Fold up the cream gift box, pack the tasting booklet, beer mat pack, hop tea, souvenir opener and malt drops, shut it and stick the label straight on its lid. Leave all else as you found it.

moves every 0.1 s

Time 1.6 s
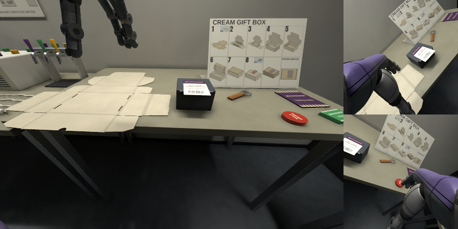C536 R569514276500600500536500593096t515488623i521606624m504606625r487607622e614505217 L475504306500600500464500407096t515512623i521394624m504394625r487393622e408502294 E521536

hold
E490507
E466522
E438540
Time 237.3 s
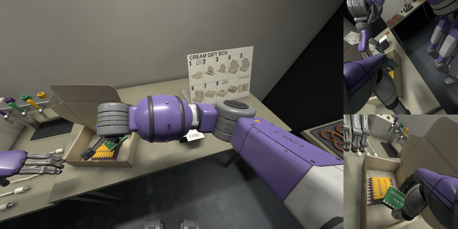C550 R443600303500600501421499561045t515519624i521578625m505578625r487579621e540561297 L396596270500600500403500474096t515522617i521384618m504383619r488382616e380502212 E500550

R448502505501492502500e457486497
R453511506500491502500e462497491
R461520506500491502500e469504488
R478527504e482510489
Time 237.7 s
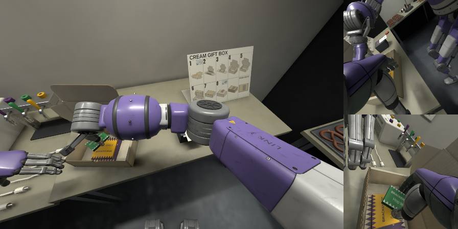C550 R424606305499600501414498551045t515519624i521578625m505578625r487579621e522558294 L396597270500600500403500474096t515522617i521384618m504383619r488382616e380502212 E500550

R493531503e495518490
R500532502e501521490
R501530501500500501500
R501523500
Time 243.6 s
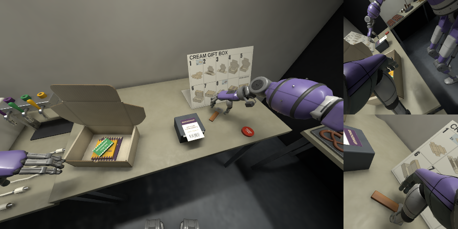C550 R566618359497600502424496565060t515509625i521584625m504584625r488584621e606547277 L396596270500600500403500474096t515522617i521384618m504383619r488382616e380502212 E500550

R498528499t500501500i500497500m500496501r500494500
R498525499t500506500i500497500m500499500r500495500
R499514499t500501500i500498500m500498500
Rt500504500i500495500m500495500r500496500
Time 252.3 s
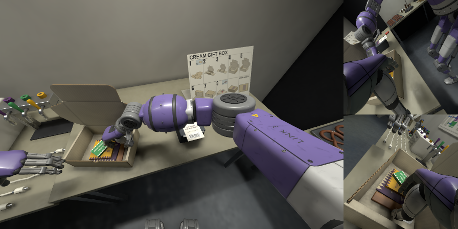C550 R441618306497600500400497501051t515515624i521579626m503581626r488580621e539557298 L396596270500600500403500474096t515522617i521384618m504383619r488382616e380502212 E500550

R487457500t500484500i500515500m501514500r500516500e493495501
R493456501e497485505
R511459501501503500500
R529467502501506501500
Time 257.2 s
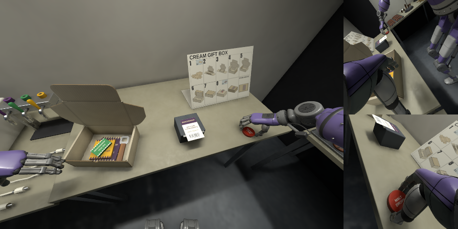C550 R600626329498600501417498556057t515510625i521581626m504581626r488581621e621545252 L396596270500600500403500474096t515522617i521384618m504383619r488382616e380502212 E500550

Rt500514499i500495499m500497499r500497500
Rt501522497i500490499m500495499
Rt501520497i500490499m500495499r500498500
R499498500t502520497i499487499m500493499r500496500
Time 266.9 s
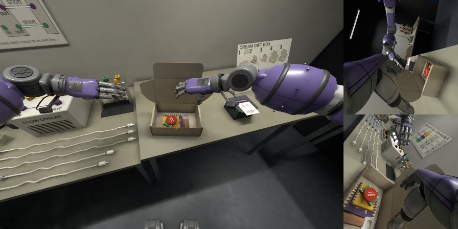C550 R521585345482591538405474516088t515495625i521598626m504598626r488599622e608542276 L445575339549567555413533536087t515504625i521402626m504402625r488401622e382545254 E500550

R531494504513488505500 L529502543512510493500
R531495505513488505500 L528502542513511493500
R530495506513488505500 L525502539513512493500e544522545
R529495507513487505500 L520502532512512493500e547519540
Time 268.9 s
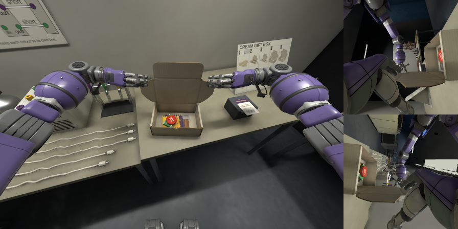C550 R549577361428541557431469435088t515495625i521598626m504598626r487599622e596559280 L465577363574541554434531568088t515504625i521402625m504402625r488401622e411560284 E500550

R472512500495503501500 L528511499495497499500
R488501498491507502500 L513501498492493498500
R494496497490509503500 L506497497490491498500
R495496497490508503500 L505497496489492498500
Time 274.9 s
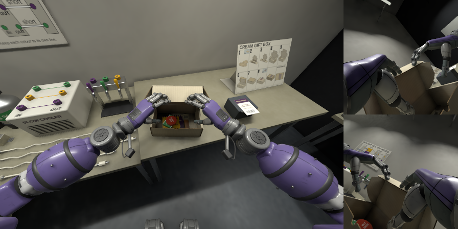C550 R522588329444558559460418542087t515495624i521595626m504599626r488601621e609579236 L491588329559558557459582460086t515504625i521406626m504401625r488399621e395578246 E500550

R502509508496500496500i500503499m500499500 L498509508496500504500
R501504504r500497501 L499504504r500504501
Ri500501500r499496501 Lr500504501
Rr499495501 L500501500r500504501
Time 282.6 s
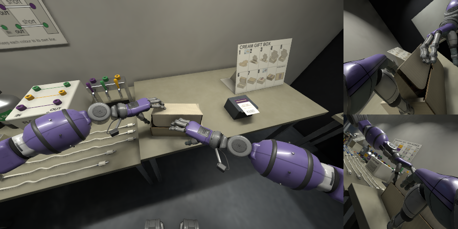C550 R509610313445577532433436538088t515495625i521598626m504598626r489597622e612569250 L481604336549583527428556459088t515505625i521401625m504402625r487401622e392564261 E500550

R502503487r497502500 L500519495499501502500
R505498482r498501500 L500520496499500503500i501505501
R516493476r501500500 L500519498
R526489473e512497451 L500520499
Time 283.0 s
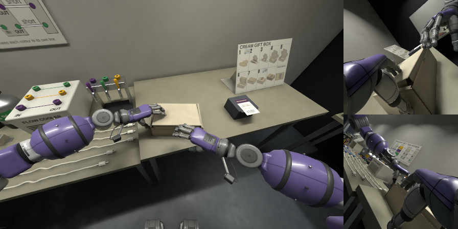C550 R515609304445577532434436539088t515495625i521598626m504598626r487599622e615568241 L481612334547584526426554459087t515505625i522403626m504402625r487401622e394567259 E500550

R534485478e511492449 L500515499i499504501
R539481485e510485454 L499511499i498503501
R530485491e507486470
R512494497e503494489 L500505500499500501500i499503501
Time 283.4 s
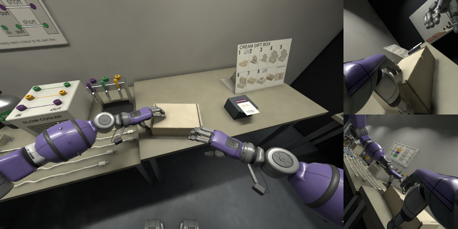C550 R528602298445577532433436538088t515495625i521598626m504598626r488599621e619563223 L481614334547584527427554459089t515505625i521401626m504400625r487401622e395570258 E500550

Re500499498
Li499504500m500503500
Rt500501500r500499500 L500504501
R512503503501503503500t500506500i500494500m500494500r500493500 L497496501m500504500
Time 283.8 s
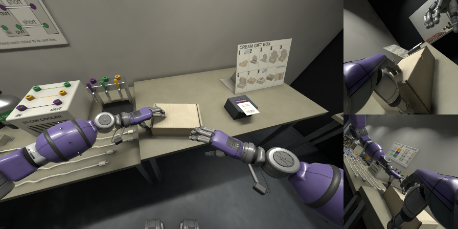C550 R528602298444576533434435538087t515496625i521598626m504598626r488598621e619563222 L481615334547584526426554459089t515505625i521402625m504400625r487401622e395571258 E500550

R528507508503507506500t500511500i500489500m500489500r500488500 L492484501m500504501
R540510510504509506500t500511500i500490500m500488500r500488500e479524461 L489468501e485474503
R545509511505508505500t500510500i500490500m500488500r500488500e480519470 L488458500i500498500m500499500e483469502
R546508512504508505500t500510500i500490500m500488500r500488500e483516480 L492469500i500497500
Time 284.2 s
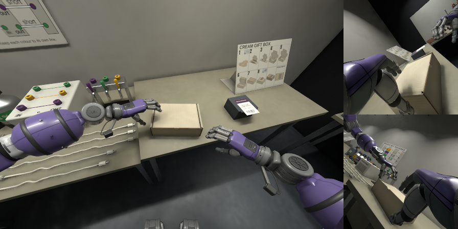C550 R546606303443569544445428541059t515509625i521583626m504583626r488582622e611573208 L476601335546585526426553459087t515505625i521403626m504403625r487401622e389561259 E500550

R547507514504509505500t500510500i500490500m500488500r500488500e483517486 L497487500
R547505514504509504500t500509500i500489500m500493500r500495500e480520490 Lm500499500
R547504514504510504500t500509500i500494500m500494500r500495500e482518495
R545503514504511504500t500500499i500498499m500498499e482518500
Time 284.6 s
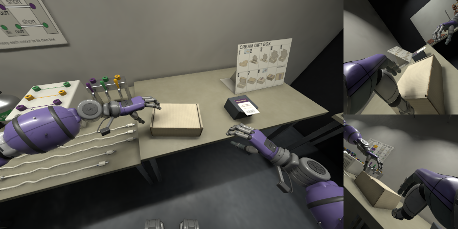C550 R566607309445562556456422544037t515521625i521572626m504572626r488573622e604580203 L476599334546585526426553459088t515505625i521402626m504402625r487401622e388559258 E500550

R546502515504511504500t501512497i500491498m500493498e483518503
R545501515503512503500t500503500i500498500m500499500
R545500516503513503500t501511498i500494499m500498500
R544499517504514503500t499497501i500503501m500502501e486516512
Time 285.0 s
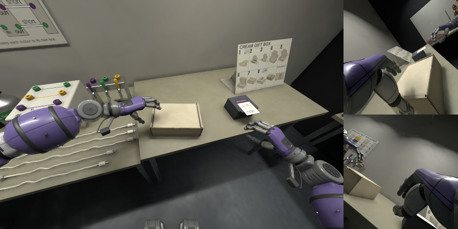C550 R587607316453556569469417546025t516528623i521567625m504569625r488571622e598586205 L476599334546585526426553459088t515505625i521402626m504402625r487401622e388559258 E500550

R542500518505515503500e485516515
R540501522505516502500
R537502526504516502500
R528505532504515502500
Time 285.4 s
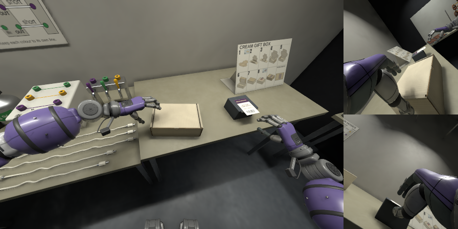C550 R604608327468549581483413546032t515523624i521570626m504570625r488571622e593592214 L476600334546585526426553459088t515505625i521402626m504402625r487401622e388559258 E500550

R516509538505514501500
R507508529503510500500
R502504513
hold
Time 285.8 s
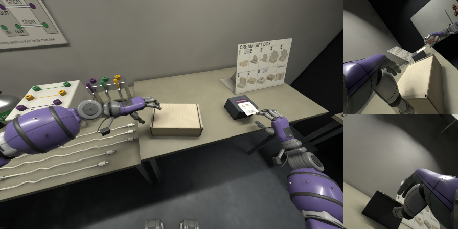C550 R607610337477546586488411544032t515523624i521570626m504570625r488571622e588597224 L476600334546585526426553459088t515505625i521402626m504402625r487401622e388559258 E500550

hold
R497500511t500501500i500498500m500499500r500499500e502500508
R494500522t500505500i500494500m500495500r500495500e501500518
R494500522e500500518
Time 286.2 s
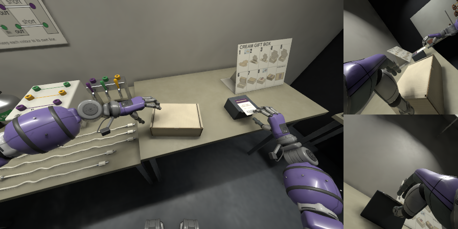C550 R606610343477546586488411544026t515526624i521566626m504567625r488568622e588596228 L476599334546585526426553459088t515505625i521402626m504402625r487401622e388559258 E500550

R496500515t500504500i500494500m500495500r500495500e499499513
R498500509t500504500i500494500m500495500r500495500e499499508
R499500505i500494500m500495500r500495500e500500504
R499500502t500504500i500494500m500495500r500495500e500500501
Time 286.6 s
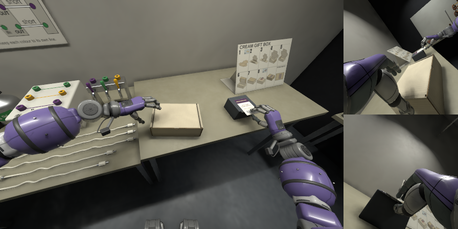C550 R605610347478546586488411544015t515531624i521559626m504561625r488562622e588596232 L476599334546585526426553459088t515505625i521402626m504402625r487401622e388559258 E500550

Rt500504500i500494500m500495500r500495500
Rt500504500i500493500m500495500r500495500
Rt500504500i500494499m500495500r500495500
Rt500504500m500494500r500495500
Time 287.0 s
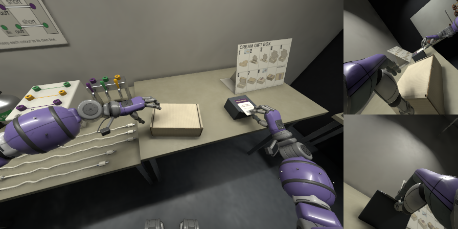C550 R605610347478546586488411544003t515535624i521553626m504555626r488556622e588596233 L476600334546585526426553459088t515505625i521402626m504402625r487401622e388559258 E500550

Rt500504500m500495500r500495500
Rr500496500
Rt500504499i500496499m500499499r500494500
R500500500t501508497i500494498m500498498 L500498502
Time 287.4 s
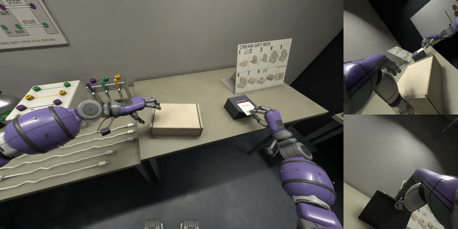C550 R605610347478546586488411544001t515537625i521552626m504553626r488550622e588596232 L476599334546585526426553459088t515505625i521402626m504402625r487401622e388559258 E500550

R500497498t501511496i499492497m500497498r500497499 L502486514498501504500
R501493496m500497498r500497498 L505474528496501508500
R502487494t502510497i499492497m500496499 L507475539495501510500
R503481491 L507485544494501510500
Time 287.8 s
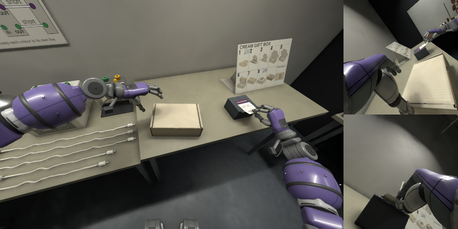C550 R605605345478546586488411544000t515539624i521550625m504551625r487548621e589596230 L478591348537591520420542457088t515505625i521402626m504402625r487401622e393554270 E500550

R502474492 L507500544494501510500
R502470494e514491485 L507511538495501510500e533495534
R502469493e516489484 L505510523497500507500
R501469491501500501500e514490485 L501503507
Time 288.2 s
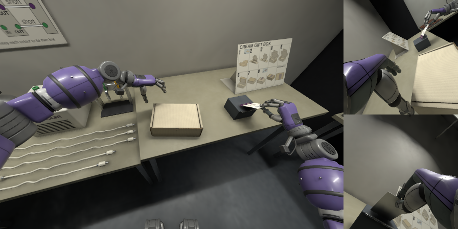C550 R606593341478546586489411545000t515539624i521550625m504551625r487547621e595592223 L480594360526596513415529456088t515505625i521402626m504402625r487401622e406551284 E500550

R493463493501501500500e513489484
R483458497501503500500e515486485 L499500500501500500500
R471461498502503500500e513486484
R460471497502503501500
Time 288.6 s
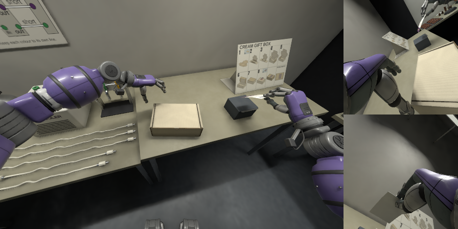C550 R597577340481545587490410544000t515539624i521550625m504551625r487547621e601586216 L480594360526596513415529456088t515505625i521402626m504402625r487401622e406552284 E500550

R453478496502504501500
R449484495502504500500 L500500499
R449490496501503500500
R449494496501503500500e506496508
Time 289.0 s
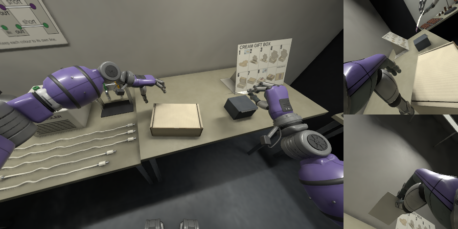C550 R575570338486543589493410542000t515539624i521550625m504551625r487547621e605582214 L480594360526596513415529456088t515505625i521402626m504402625r487401622e406552284 E500550

R448496496502503500500e499504514
R448498496502503500500e492511517
R448499496501503500500e484518519
R448502496501503500500e474524519
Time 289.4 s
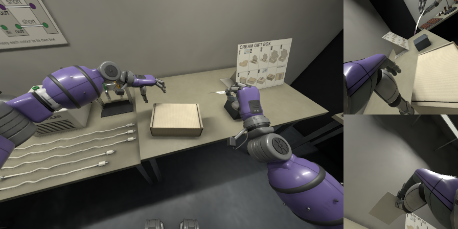C550 R552569336491541591496409541000t515539624i521550625m504551625r487547621e602586221 L480594360526596513415529456088t515505625i521402626m504402625r487401622e406551284 E500550

R448505496501503500500e466527517
R449506496501503500500e458528513
R449509496501503500500e452528508
R450513497501502500500e449524503
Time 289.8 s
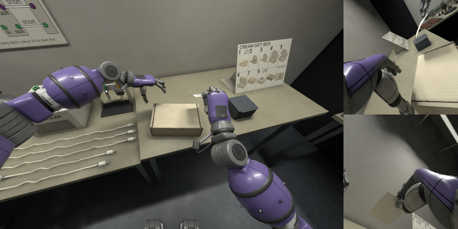C550 R530573334496539592498408539000t515539624i521550625m504551625r487547621e583599227 L480594360526596513415529456088t515505625i521402626m504402625r487401622e406551284 E500550

R452520497501503500500e448520497
R457526497501503500500
R466536497501502501500
R478543497501502500500
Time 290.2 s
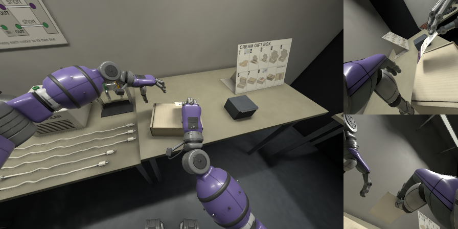C550 R513586333500538593500407538000t515539624i521550625m504551625r487547621e564606224 L480594360526596513415529456088t515505625i521402626m504402625r487401622e406552284 E500550

R489542496
R497535496
R500528496
R501520496e507499501
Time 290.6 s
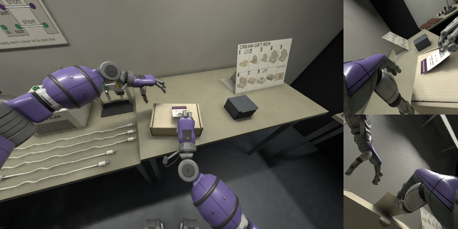C550 R511600331500537593500407537000t515539624i521550625m504551625r487547621e563606223 L480594360526596514415529456088t515505625i521402626m504402625r487401622e406551284 E500550

R500514497e505499502
R500507500m501497497
R500503500
hold
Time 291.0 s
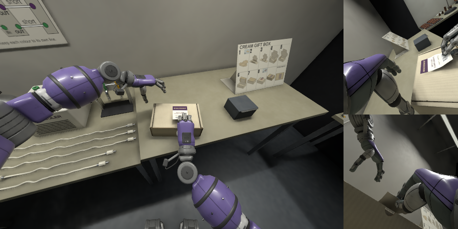C550 R511603331500537593500407537000t515540624i521550625m505551624r487547621e564605223 L480594360526596514415529456088t515505625i521402626m504402625r487401622e406552284 E500550

hold
hold
R500500501500501500500 L522501499
R500500502 L545501498
